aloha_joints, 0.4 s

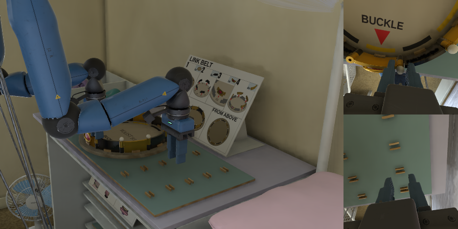R joints 11 2 107 0 -109 -11, 437 -286 112, 0 0 -100, 0 -100 0, 30. L joints -30 -7 110 0 -103 30, 351 62 77, 0 0 -100, 0 -100 0, 23. Torso joints 723. Base. Camera -214 -1191 648, 54 77 -34, 82 -57 2
[-0.515, -0.120, 1.923, 0.001, -1.799, 0.515, 0.25, 0.195, 0.040, 1.864, 0.001, -1.905, -0.192, 0.32, 0.723, 0.000, 0.000, 0.000]

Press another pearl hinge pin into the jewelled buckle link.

[-0.515, -0.121, 1.955, 0.001, -1.830, 0.515, 0.25, 0.195, 0.040, 1.864, 0.001, -1.905, -0.192, 0.32, 0.723, 0.000, 0.000, 0.000]
